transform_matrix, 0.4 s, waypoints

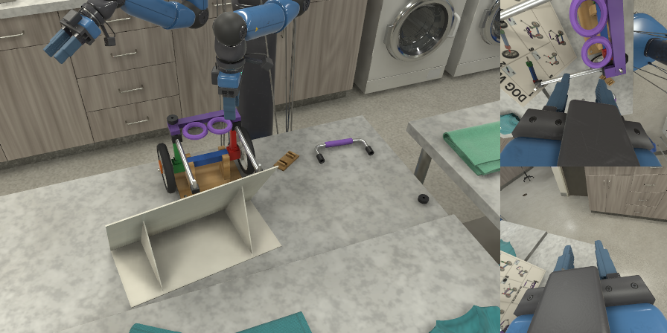R 412 -580 415, 61 -67 -42, -74 -67 0, 40. L 558 -135 316, -1 0 -100, -97 23 1, 48. Base. Camera 1582 -189 1062, -73 7 -68, 10 100 0
right matrix: 0.285 -0.743 0.606 0.412 -0.315 -0.669 -0.673 -0.580 0.905 0.001 -0.425 0.415; gripper: 0.040
left matrix: -0.228 -0.974 -0.011 0.558 -0.974 0.228 -0.002 -0.135 0.005 0.010 -1.000 0.316; gripper: 0.048
base: 0.000 0.000 0.000

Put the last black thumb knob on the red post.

right matrix: 0.285 -0.743 0.606 0.412 -0.315 -0.669 -0.673 -0.581 0.905 0.001 -0.425 0.415
left matrix: 0.201 -0.980 -0.012 0.596 -0.980 -0.201 -0.009 -0.077 0.007 0.014 -1.000 0.316
